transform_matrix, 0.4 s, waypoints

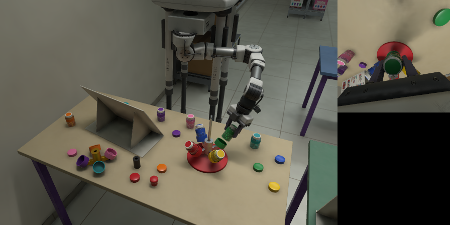R 524 354 140, 16 -26 -95, 53 83 -14, 47. Base. Camera 1469 478 926, -73 -35 -59, -42 91 -2
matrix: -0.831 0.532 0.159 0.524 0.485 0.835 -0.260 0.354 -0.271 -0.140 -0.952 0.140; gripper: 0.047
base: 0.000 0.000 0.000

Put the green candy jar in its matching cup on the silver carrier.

matrix: -0.830 0.534 0.161 0.521 0.485 0.834 -0.264 0.349 -0.275 -0.141 -0.951 0.137; gripper: 0.037
